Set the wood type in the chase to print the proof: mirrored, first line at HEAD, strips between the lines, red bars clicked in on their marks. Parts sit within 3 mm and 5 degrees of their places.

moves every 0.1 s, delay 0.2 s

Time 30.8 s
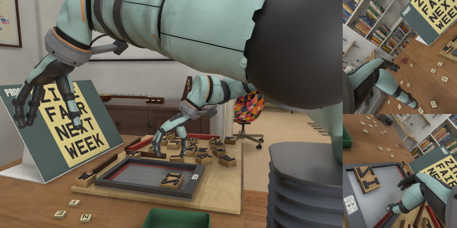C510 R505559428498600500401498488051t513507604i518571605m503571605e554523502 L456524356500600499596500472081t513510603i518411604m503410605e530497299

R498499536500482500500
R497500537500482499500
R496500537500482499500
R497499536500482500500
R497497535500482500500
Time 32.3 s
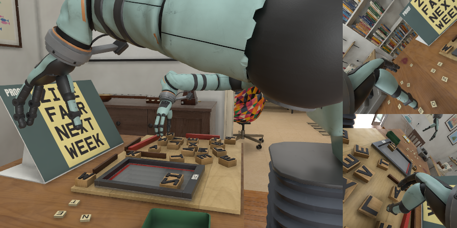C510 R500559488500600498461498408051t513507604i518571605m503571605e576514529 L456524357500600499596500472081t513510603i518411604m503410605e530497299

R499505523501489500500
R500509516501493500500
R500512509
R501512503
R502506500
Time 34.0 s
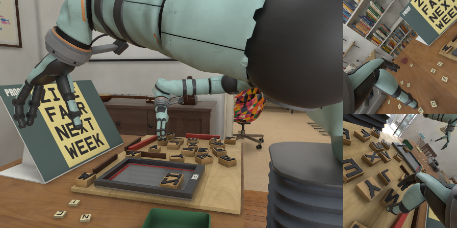C510 R498567504500600498486498401051t513507604i518571605m503571605e570516524 L456524356500600499596500472081t513510603i518411604m503410605e530497299

R502507501
R502505500
hold
hold
hold
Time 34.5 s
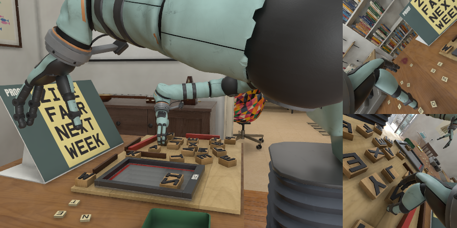C510 R498572504500600498486498401051t513507604i518571605m503571605e570519523 L456524357500600499596500472081t513510603i518411604m503410605e530497299

Rt500506500i500495500m500495500
hold
Ri500495500m500495500
Rt500501500i500499500m500499500
Rt500505500i500497500m500498500
Rt500511499i500494500m500497499
Rt500514498i500491499m500496499
Rm500496499
Rt501514498i500490499m500494499
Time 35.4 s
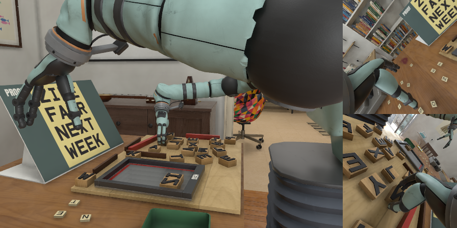C510 R498572504500600498486498401041t513513605i518566605m503567606e570519523 L456524356500600499596500472081t513510603i518411604m503410605e530497299

Rm500493499
hold
Rm500494499
hold
R502494500t501513498i499492499m500495499
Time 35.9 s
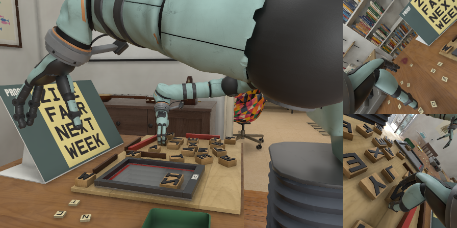C510 R498572504500600498486498401039t513514605i518565606m503566605e570519523 L456524356500600499596500472081t513510603i518411604m503410605e530497299

R502485500t501512498
R501477499500503501500i499493499
R501472497500509500500m501496499
R503475489500514500500
R506484478500517500500i500492499
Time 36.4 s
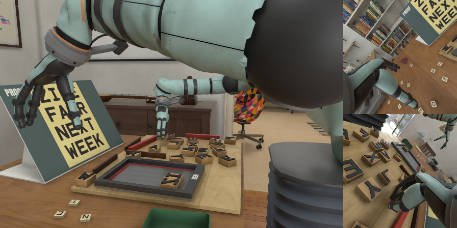C510 R498565504499600498482498402039t513513605i517565606m503565605e571516525 L456524357500600499596500472081t513510603i518411604m503410605e530497299

R507493470500518500500t500513498m500495499
R506498467499517500500e509498506
R505499467499517500500
R506499467499518500500t501513498
R506498466499517501500
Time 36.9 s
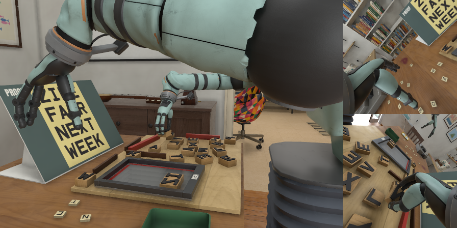C510 R500559489499600499451499413039t513513605i518565606m503566605e578513531 L456523356500600499596500472081t513510603i518411604m503410605e530497299

R506498466500517501500
R506498467500517500500
R506498467499517500500
R506498467499518500500
R506499467500518500500
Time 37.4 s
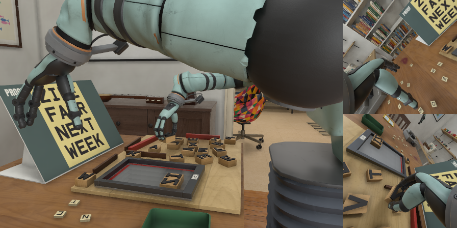C510 R503559470499600500425499434039t513513605i518565606m503566605e578511532 L456524356500600499596500472081t513510603i518411604m503410605e530497299

R506499467500517500500
R506498468499518500500
R507498468499518500500
R507498468500518500500
R506499468500518500500
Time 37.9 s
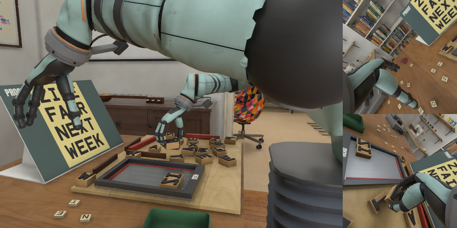C510 R505559452499600500407499463039t513513605i518565606m503566605e570515525 L456524356500600499596500472081t513510603i518411604m503410605e530497299

R506498467500517501500
R506498467500517500500
R505499468500517500500
R506499468500518500500
R506499468500518500500
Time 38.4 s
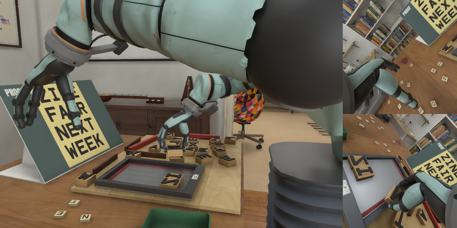C510 R508559433499600500400499496039t513514605i518565606m503566605e556519509 L456524356500600499596500472081t513510603i518411604m503410605e530497299

R506503472500516501500
R505510480500515501500
R503514488500511500500
R502516496500505500500
R501514500
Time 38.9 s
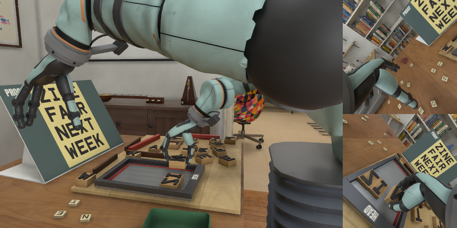C510 R509563419499600501404498526039t513514605i518565606m503566605e547521488 L456524356500600499596500472081t513510603i518411604m503410605e530497299

R502511501
R501506501
R501502499
R501500498
R500499499
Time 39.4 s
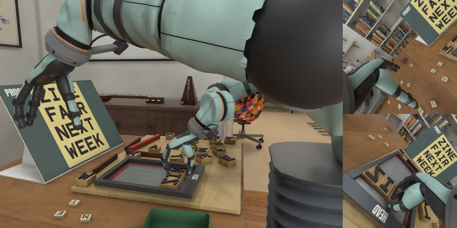C510 R509569418499600501404498529039t513514605i518565606m503566605e548525486 L456524356500600499596500472081t513510603i518411604m503410605e530497299

hold
R501499500
hold
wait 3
Rt501506499i500496499m500498499
Rt501500500i500499500m500499500
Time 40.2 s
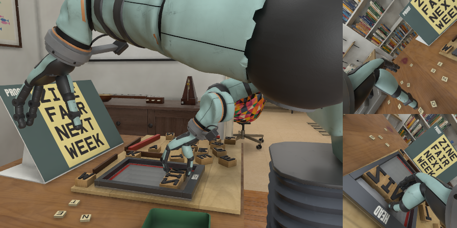C510 R509570418499600501404498529040t513513605i517565605m503566605e548525485 L456524356500600499596500472081t513510603i518411604m503410605e530497299

Rt500499500i500501500m500501500
Rt500499500i500502500m500502500
Rt500498500i500503500m500503500
Rt500498500i500503500m500503500
Rt500496500i500504500m500504500
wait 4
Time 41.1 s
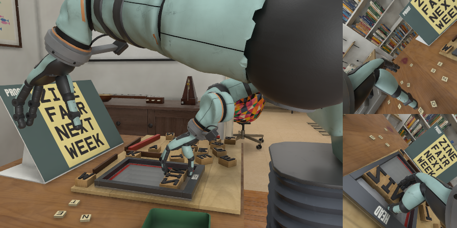C510 R509570418499600501404498529050t513509605i518571605m503571605e548526485 L456524356500600499596500472081t513510603i518411604m503410605e530497299

hold
Rt500498500
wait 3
R502489501t500497500 Lt500495501i500505501m500506500
R503479502500499500500 Lt500489501i500511501m500511500
R503471505500495500500t500499500 Li500512501m500512500
R503469512500490500500t500501500 L503498502t500488500i500512500m500512500
R503477527500487500500 L508500507500501500500t500495500i500502500m500502500
R504487541500486500500 L514503513500503500500t501481500i500511500m500506500
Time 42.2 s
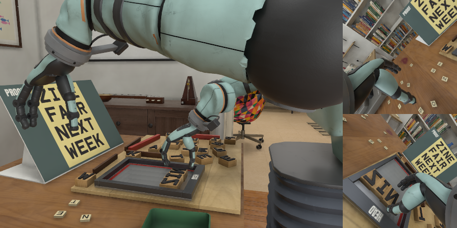C510 R510562419499600501403499525053t513506605i518571605m503571605e547522487 L456524356500600499596500472069t513501605i518421606m503420605e530497299

R505492547500485500500 L520505521500504500500t500497500i500503500
R506493548500485500500 L526506526500505500500t500487499i500508499m500505499
R506494547500485500500 L531508528500506500500t499505500i500498500m500501500
R505495545500485499500 L534510530500507500500
R504496545500486499500 L534510531500507500500
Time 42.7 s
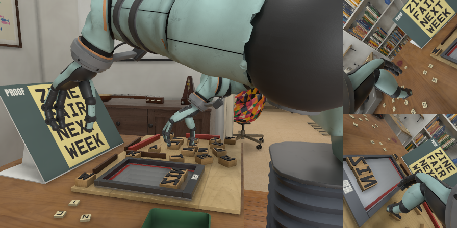C510 R512555440498600500400498498052t513507605i518571605m503571605e559518512 L465526365499600499594500466047t513489605i518431605m504428605e530497298

R504496546500486500500 L533510532500507499500
R504497547500485500500 L532509533500507499500
R504497547500485500500 L533508533500507499500
R504496546500485500500 L533507532500507500500
R505495546500485500500 L533508531501507500500
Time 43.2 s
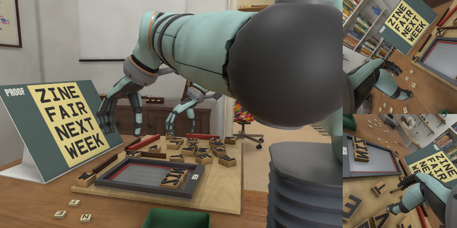C510 R514553465499600500405498470052t513507605i518571605m503571605e581512533 L483533382499600499589500454052t512493605i518429606m504428605e527501302

R505495547500485500500 L533509531501508499500e486518522
R505494547501485500500 L532510531500507499500
R505495545501485500500 L533511532500507500500
R504496543500486500500 L534511532500507500500
R504496539500487500500 L534511531500507499500
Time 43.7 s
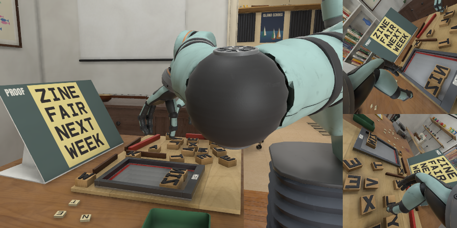C510 R517551491499600499417498444052t513507605i517571605m503571605e599502541 L501539400499600499582500443052t512493605i518429606m504428605e519509313

R504496533501489500500 L533510531501507499500
R503497526501491500500 L532510531501507500500
R502497521500492500500 L532510531500507500500e494518541
R502497517500494500500 L532510532500507500500
R502497512501495500500 L533510532501507500500
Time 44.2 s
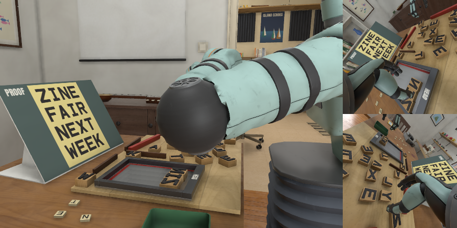C510 R519550512498600499432498427052t513507605i518571605m503571605e604500543 L519545418499600499574500432052t512493605i518429606m504428605e512516333

R502498506 L533510531501507499500
L532510529500507499500
L533510528500507500500
L532509527501507500500
L527511523501506500500
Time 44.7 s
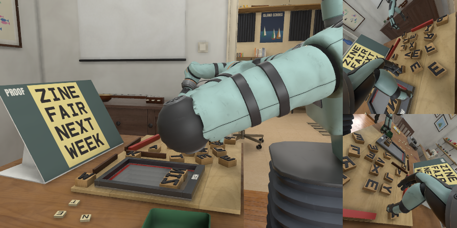C510 R519549518499600499438498422052t513507605i518571605m503571605e604501542 L537552436499600499564500423052t512493605i518429606m504428605e512524357

L521515518501505500500
L512517511501504500500
L505518504
L502516500
L501512499
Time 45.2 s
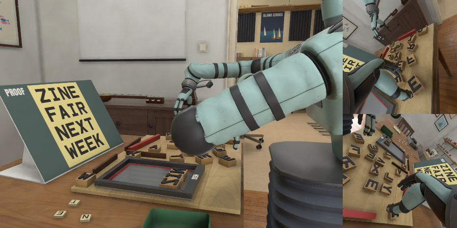C510 R519549518499600499438498422052t513507605i518571605m503571605e604501542 L549560448499600499555500417052t512493605i518429606m504428605e517531371

L501506499
L500501499500501500500
hold
L501498499
hold
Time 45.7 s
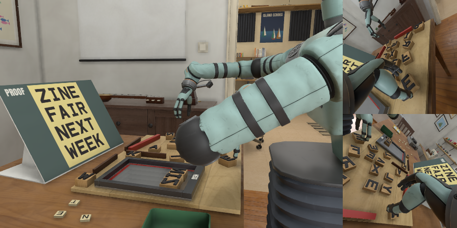C510 R519549518499600499438498422052t513507605i518571605m503571605e604501542 L550566449499600499555500416052t512493605i518429606m504428605e519534369

hold
hold
hold
L501498498
R500498498 L501497498
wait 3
L501506498
L501513498
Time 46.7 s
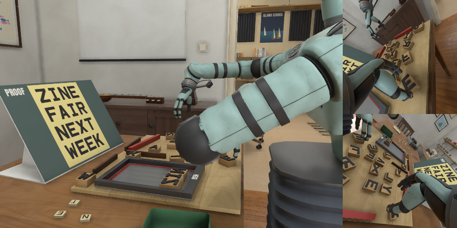C510 R519549518499600499438498422052t513507605i518571605m503571605e603501542 L550566448499600500554500416052t512493605i518429606m504428605e519534369

L500513498500499500500
L500510499
hold
L501500499
hold
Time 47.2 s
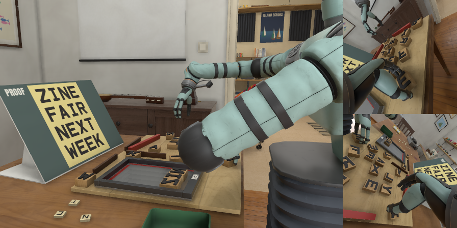C510 R519549518499600499438498422052t513507605i518571605m503571605e603501542 L550572448499600499555500417052t512493605i518429606m504428605e520537368

hold
Lt501499500i500501500m500503500
Lt501496500i500504500m500505500
Lm500505500
Li500504500m500505500
Lt500496500i500505500m500505500
Lt500496500
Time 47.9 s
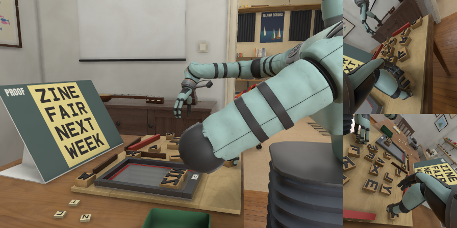C510 R519549518499600499438498422052t513507605i518571605m503571605e603501542 L550572448499600499555500417045t513490605i518432606m504432605e520537367

Lt500501500i500501500m500501500
Lt500495499i500503499m500501499
Lt500490499i500506499m500503499
Lt501485498i500508499m500504499
hold
Lt501486498i500510499m500506499
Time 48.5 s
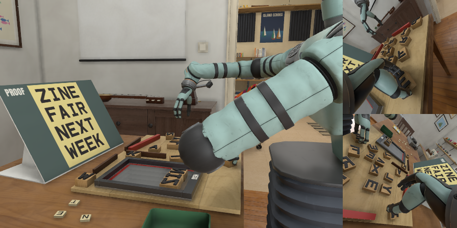C510 R519549518499600499438498422052t513507605i518571605m503571605e603501542 L550572448499600499555500417040t513488605i518435605m504435605e520537367

hold
hold
L501490499i499509498
L501481499
L498474497500495500500t501488498i499508498m500505499
L493472495500489500500i500507499
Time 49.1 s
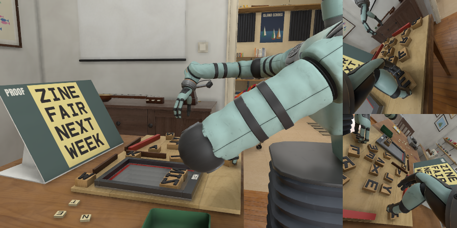C510 R519549518499600499438498422052t513507605i518571605m503571605e603501542 L550571448499600499555500417039t513488605i518436606m504436605e520537368

L481480488500486500500t501487498i500508499
L468490481500484500500t501485498m500505499
L462496478500483501500i500509499
L461498478500482501500
L462499479500482500500t500486498
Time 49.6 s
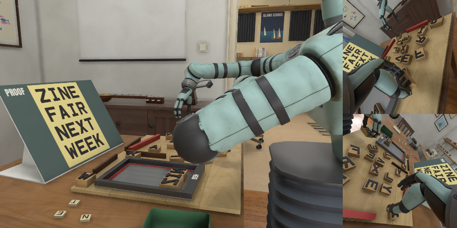C510 R519549518499600499438498422052t513507605i518571605m503571605e603501542 L541560444500600500571500429039t513488605i518436605m503436605e517533366

L463499480500483500500
L466498482500484501500t500488498i500508498
L470499484499485501500
L477506487499487501500t500489499i500507499
L484513491500490501500t501487498
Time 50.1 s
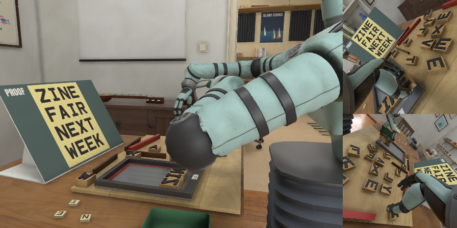C510 R519549518499600499438498422052t513507605i518571605m503571605e604501542 L520560433500600500590500456039t513488605i518436606m503436605e515530353

L492516494500494500500t501485498i499508499
L498515497
L501512499
L501509499t501486498
L501505497
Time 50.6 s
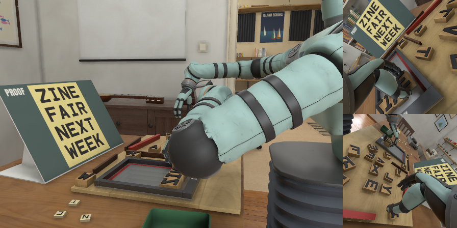C510 R519549518499600499438498422052t513507605i518571605m503571605e604501542 L512567429500600499596500471039t513488605i518436605m503436605e516533350

L500501496
L500499497
L500499497
hold
hold
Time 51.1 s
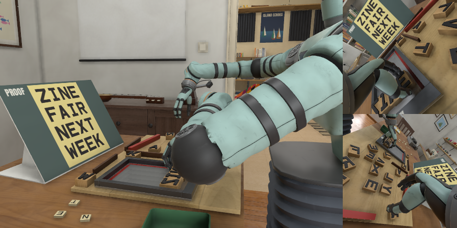C510 R519549518499600499438498422052t513507605i518571605m503571605e604501542 L512570428500600499596500471039t513488605i517436605m503436605e517534348

Lt500487498
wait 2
Lt500493499i500504499m500502499
Lt501500500i500500501m500501500
Lt500501500i500499500m500499500
Lt500501500i500498500m500498500
Lt500502500i500498500m500497500
Lt500502500i500497500m500497500
Lt500504500i500495500m500495500
Lt500502500
hold
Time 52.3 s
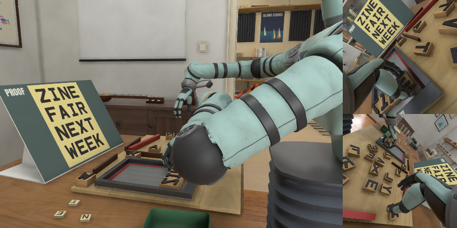C510 R519549518499600499438498422052t513507605i518571605m503571605e604501542 L512571428500600499596500471046t513491605i517432606m503432605e517534348

hold
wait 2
L501490499
L500481499
L495476501
L488476504500499501500
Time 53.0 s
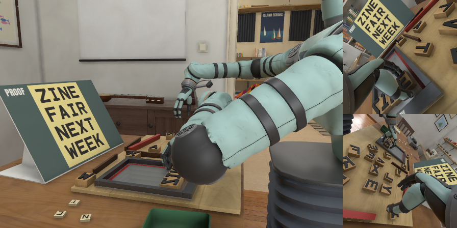C510 R519549518499600499438498422052t513507605i518571605m503571605e604501542 L512569428500600499596500471051t513493605i517429606m503429605e517533348

L476484506
L464492509500499500500
L459496511
L459497512
L460498512501499501500
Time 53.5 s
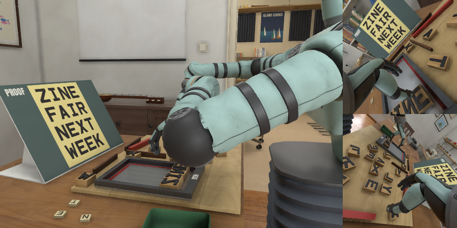C510 R519549518499600499438498422052t513507605i518571605m503571605e604501542 L501560431500600499596500472051t513493605i517429606m503429605e513527351

L460499512
L460499512501499501500
L461498512
L462498511501499501500e496488519
L463499509
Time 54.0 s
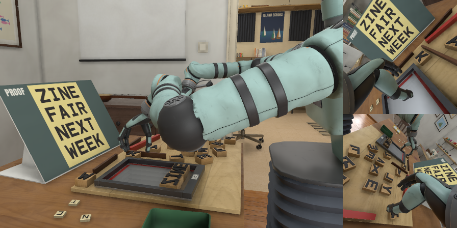C510 R519549518499600499438498422052t513507605i518571605m503571605e604501542 L478560439500600499596499474051t513493605i517429606m503429605e511523358

L468500509
L473501508
L480505505500499501500
L487510502
L493511500
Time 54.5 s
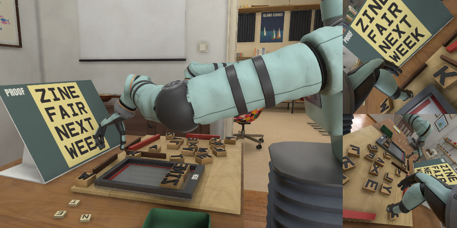C510 R519549518499600499438498422052t513507605i518571605m503571605e604501542 L459560445500600499597499475051t513493605i517429606m503429605e510518369

L498510499
L501506499
hold
hold
hold
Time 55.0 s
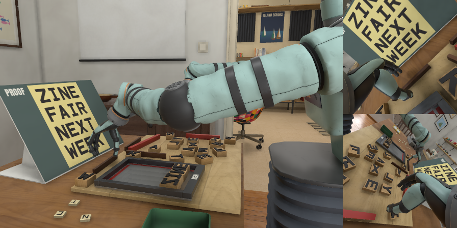C510 R519549518499600499438498422052t513507605i518571605m503571605e604501542 L455566446500600499597500475051t513493605i517429606m503429605e512519373

L501503498t500494500i500505500m500506500
L501509498t500488500i500510500m500511500
L501511498t500488500i500512500m500512500
L501509498t500499500i500501500m500501500
L501507498t500494499i500504499m500502499
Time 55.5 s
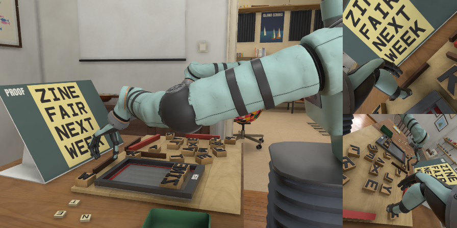C510 R519549518499600499438498422052t513507605i518571605m503571605e604501542 L455569446500600499597500475038t513486605i517435606m503436605e512520373

L501505499t500497500i500504500m500503500
L501502499t500497500i500505500m500503500
Lt500494499i500506499m500504500
Lt499500500i500501500m501500500
Lt500495499i500504499m500502500
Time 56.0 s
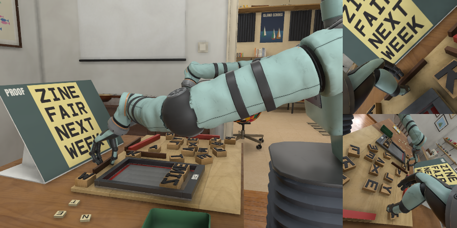C510 R519549518499600499438498422052t513507605i518571605m503571605e604501542 L455573446500600499597500475026t513480605i517442605m503441605e513522373

Lt500500501i500501500m500502500
Lt500497500i500504500m500505500
Lt500497500m500505500
Lt500496500i500503500m500505500
Lt500496500i500504500m500505500
Lt500497500i500504500m500505500
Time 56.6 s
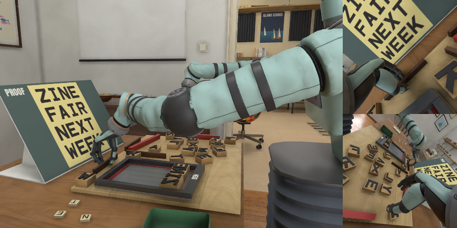C510 R519549518499600499438498422052t513507605i518571605m503571605e604501542 L455573446500600499597500475016t513475604i517447605m504446605e513522373

Lt500496500i500504500m500505500
Lt500496500i500504500m500505500
Lt500496500i500504500m500505500
Lt500501500i500504500m500500499
Lt500497499i500501499m500501499
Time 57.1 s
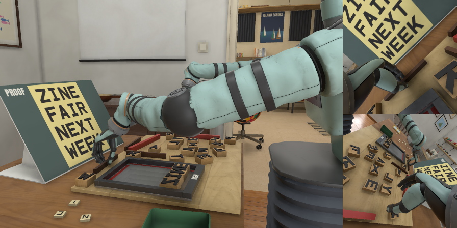C510 R519549518499600499438498422052t513507605i518571605m503571605e604501542 L455573446500600499597500475006t513471605i517452605m503453606e513522373

Lt500492498i500503499m500502499
Lt501487496i500504498m500504499
Li500506498m500504498
Li500507497m500506497
hold
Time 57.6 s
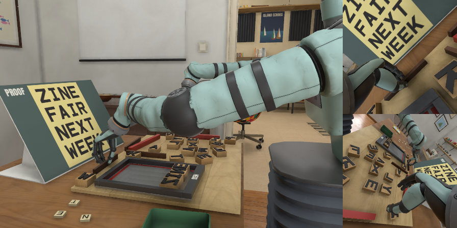C510 R519549518499600499438498422052t513507605i518571605m503571605e604501542 L455573446500600499597500475004t513469604i518453605m503453606e513522373

Lm501505498
hold
hold
L501490498
L501481498
L503474497
